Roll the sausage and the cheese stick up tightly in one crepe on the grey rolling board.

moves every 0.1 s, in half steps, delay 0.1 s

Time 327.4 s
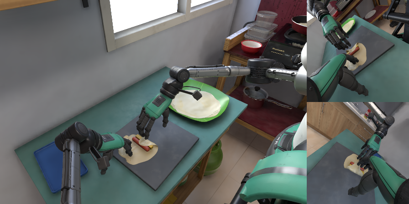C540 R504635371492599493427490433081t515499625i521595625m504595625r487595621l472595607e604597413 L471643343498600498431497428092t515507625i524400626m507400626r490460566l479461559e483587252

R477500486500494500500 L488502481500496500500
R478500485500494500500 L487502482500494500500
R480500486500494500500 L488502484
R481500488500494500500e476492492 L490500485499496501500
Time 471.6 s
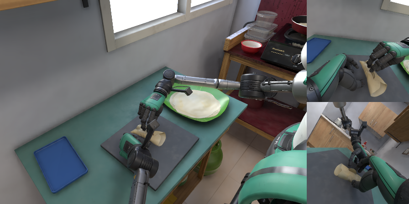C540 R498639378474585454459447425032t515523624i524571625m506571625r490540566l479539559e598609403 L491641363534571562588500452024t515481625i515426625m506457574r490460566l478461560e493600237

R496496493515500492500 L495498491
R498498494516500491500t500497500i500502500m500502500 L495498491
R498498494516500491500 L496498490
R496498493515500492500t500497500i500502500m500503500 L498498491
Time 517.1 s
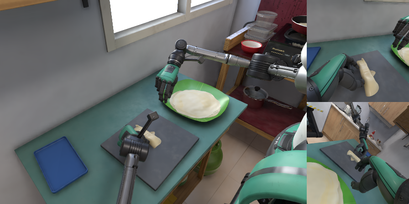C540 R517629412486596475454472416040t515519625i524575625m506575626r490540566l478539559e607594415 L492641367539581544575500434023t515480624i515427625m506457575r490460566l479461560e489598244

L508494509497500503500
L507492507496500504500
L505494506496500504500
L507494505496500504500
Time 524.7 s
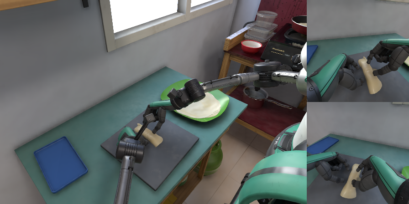C540 R499638376466584457426504567017t515525625i515569626m506543574r490540566l479539559e613601414 L491643367543579544574497432018t515476624i515431625m506456574r490460566l479461560e489598244

R501504499501500501500 L504500504t500499500
R500504497501500501500 L503500503
L501500504500498500500
R500502500501500501500 L503500503501498501500
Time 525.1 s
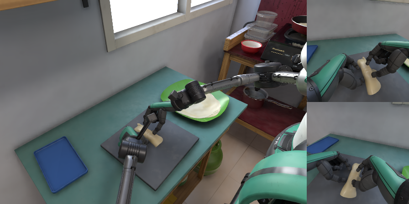C540 R499639376466584458426503567017t515525625i515569626m506543574r490540566l479539560e614602413 L492643368542579545574498433017t515476625i515431626m506456574r490460566l479461560e490599245

L503500503
R501502501
R501502501 L501500501
R503502503i500500499 L501500501
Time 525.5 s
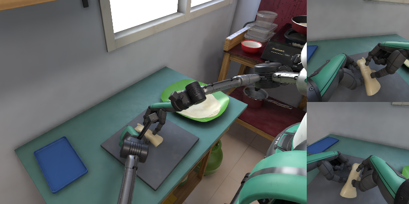C540 R499639376465584459426502567017t515525625i515569626m506543574r490540566l479539560e614602413 L492643368541579546575499434017t515475624i515431626m506456574r490460566l479461560e490600245

R503500503 L503500503
R503500503t499500499 L503500503
hold
R501502501 L501500501
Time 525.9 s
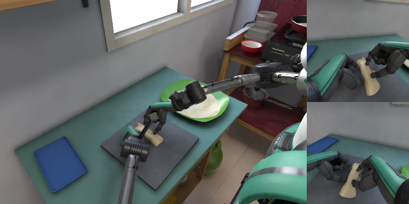C540 R500639377465584459426502567017t515525625i515569625m506544575r490540566l479539560e615602413 L493643369541579546575499434017t515475624i515431626m506456574r490460566l479461560e490600246

R503500503i500501500 L501498501
Rt500505500i500497500m500500498r500500498l500500499 L501498501
Rm500500497r500500497l500500497
Rt500503500i500498500m500500497
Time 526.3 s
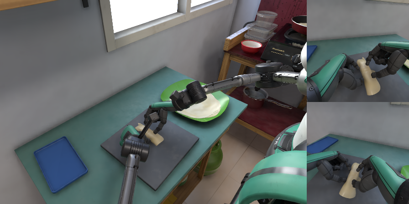C540 R500639377465584459426502567016t515525624i515569625m506544574r490540566l479539559e615602413 L493643369541579546575499434017t515475624i515431626m506456574r490460566l479461560e490600246

Rt500503500i500498500m500500497r500500497l500500498
R500500500t500502500m500500497l500501498
Rt500501500r499501498l500501499
Rm499500500r499501500
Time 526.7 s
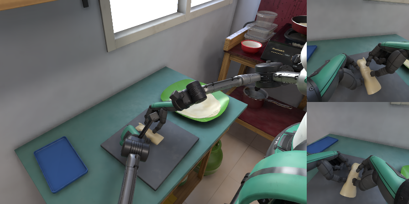C540 R500639377465584459426502567010t515530624i515566625m507544570r491540562l478540556e615602413 L493643369541579546575499434017t515475624i515431626m506456574r490460566l479461560e490600246

Rm500500501r500500501l501500501
Ri500501500m500500502
Rt500499500r500500501l500499502
R501500501m500500502r500500501
R503500503r500500501 L501500501
Rr500500501 L504500502
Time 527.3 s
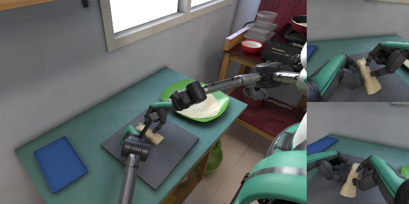C540 R500639377465584459426502567010t515530624i516566625m506544571r490541563l479539557e615602414 L493643369541579546575499434017t515475624i515431626m506456574r490460566l479461560e490600246

R501500501m500500501r500500501l501500501 L504500502
R503500503501498501500 L503498503
R503500503 L503498503
R503500503
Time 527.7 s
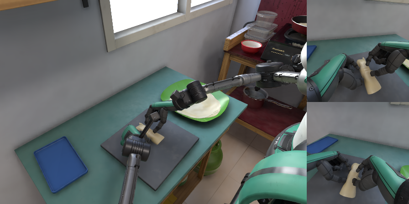C540 R501639378465584459426501567011t515529624i516566625m506543572r490541564l479539558e616602414 L494643370541579546575499434017t515475624i515431626m506456574r490460566l479461560e490601246

R501502501 L501500501
R501502501r500500501 L501500501
R501502501t499495501i499503501m500500502r500500502l500500501 L504500502
R504502502t499494501i499504501
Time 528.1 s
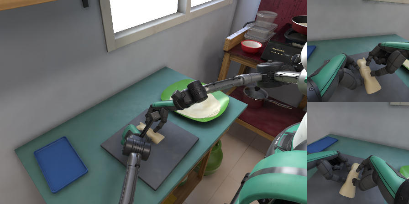C540 R501639379465584459425501566011t516529624i516566625m506543572r490541565l479539559e617602414 L494643370541579546575499434017t515475624i515431626m506456574r490460566l479461560e490601247

R504504502t499493501i499504501 L503498503
R503504503 L503498503
R503506503i499503500
R503506503t499497500 L503500503
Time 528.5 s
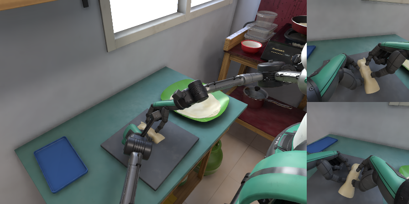C540 R502639379464584459425501566017t515524625i515569626m506543574r490541566l479539559e618601414 L495643371541579546575499434017t515475624i515431626m506456574r490460566l479461560e490601247

R503506503
hold
hold
hold
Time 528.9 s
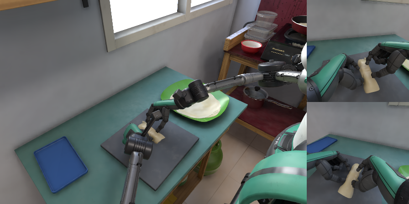C540 R502639380464584459425501566019t515523625i515570625m506543574r490541566l479539559e618601414 L495643371541579546575499434017t515475624i515431626m506456574r490460566l479461560e490602248

Rt500500499
Ri499500500
hold
R503506500t501505500i501495499m500500498r500500498l500500499 L501498501
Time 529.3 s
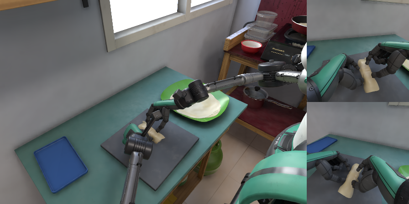C540 R502639380464584459425501566019t515523624i515571625m506543574r490541566l479539559e618601414 L495643371541579546575499434017t515475624i515431626m506456574r490460566l479461560e490602248

R504506502t501506500i501494499m500500497r500500497l500500497
R505504503m500500497 L500500503
Rt500504500m500500497r500500497l501500497 L500500503
R504504502m500500497r500500497l501501498
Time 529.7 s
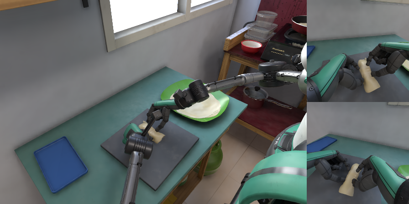C540 R503640380464584459425501567012t516528624i516566625m507543572r490541564l479539557e619601414 L495643371541579546575499434017t515475624i515431626m506456574r490460566l479461560e490602248

Rt499497501i499502501l500501499 L501498501
R503502500t499497501m500500501r500500501l500500501 L503498503
R503504503t499498500i499501500m500500503r500500502l500499502
Rt499500500r500500503l500499503 L501500501
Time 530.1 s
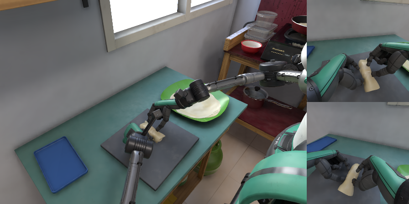C540 R503640381464584459425501566012t516528624i516566625m507543569r490541561l479540555e619601414 L495643372541579546575499434017t515475624i515431626m506456574r490460566l479461560e490602248

R503506503m500500502 L501500501
R503504503i500500501 L503500503
R503504503
Rm500500501r500500501 L501500501
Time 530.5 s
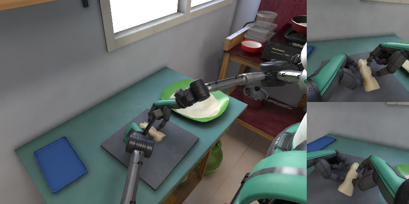C540 R504640381464584459425501567012t515528624i515566625m507543572r490540564l479539558e620601415 L496643372541579546575499434017t515475624i515431626m506456574r490460566l479461560e490602249

R503504500i500499500 L501498501
R504504502t500501500
R504504502500498500500 L501500501
hold
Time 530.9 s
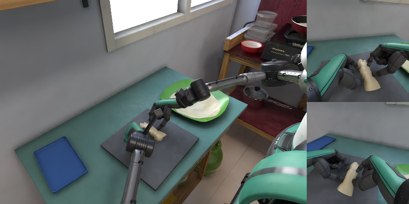C540 R504640382464584459425501567012t515528624i516566625m507543573r490540565l479539558e621601415 L496643372541579546575499434017t515475624i515431626m506456574r490460566l479461560e490603249

R500502500 L501500501
R500502500 L501500501
hold
hold
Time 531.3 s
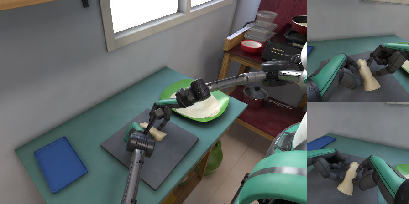C540 R504640382465584459425501566011t516529624i516565625m507543573r490540565l479539558e621601415 L496643373541579546575499434017t515475624i515431626m506456574r490460566l479461560e490603249

hold
hold
Li499500499
hold
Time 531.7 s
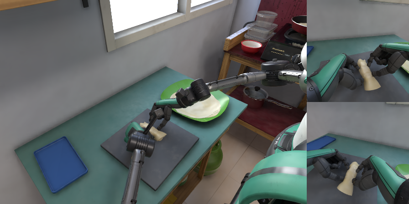C540 R505640382465584459425501566010t516529624i516565625m507543573r490540565l479539558e621601415 L496643373541579546575499434017t515475624i515431626m506456574r490460566l479461560e490603249

hold
hold
Lt500498500
Lt501494499i501504500m500500497r500500498l500500498
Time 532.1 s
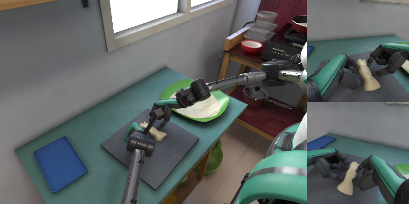C540 R505640382465584459425501566010t516529624i516565625m507543573r490540565l479539558e621601415 L496643373541579546575499434017t515475624i515431625m506456575r490460566l479461560e490603249

Lr500500497
Lt500497500m500500497r500500497l500500497
Lt500499500m500500497r500500497
Lm500500497r500499498l500499498
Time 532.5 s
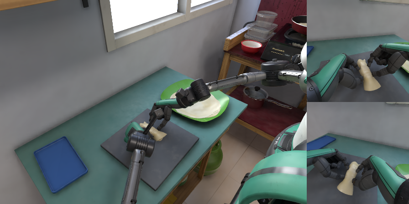C540 R505640382465584459425501566010t515529624i516565625m507543573r490540565l479539558e621601415 L496643373541579546575499434010t515470624i516434625m506456572r490460563l479461557e490603249

hold
Lt500502500i500498500m500501501r500499501l500500501
Lt500502501m500501503r500500502
Lr500500503l500501502
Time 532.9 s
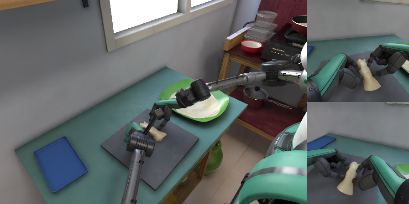C540 R505640382465584459425501566010t515529624i516565625m507543573r490540565l479539558e621601415 L496643373541579546575499434010t515470624i516434625m506456569r490459561l479460555e490603249

Lm500500502l500500502
hold
L499500499
L497500497m500500501
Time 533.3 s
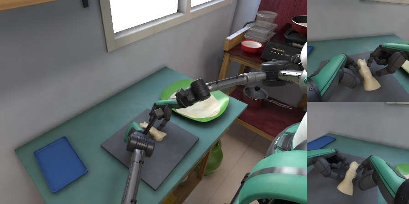C540 R504640382465584459425501566010t515529624i516565625m507543573r490540565l479539558e621601415 L496643373541579546575499434012t515472625i516432625m506457572r490459564l478461558e490603249

L496500496r500501501
L496500496
L496500496
L495498494
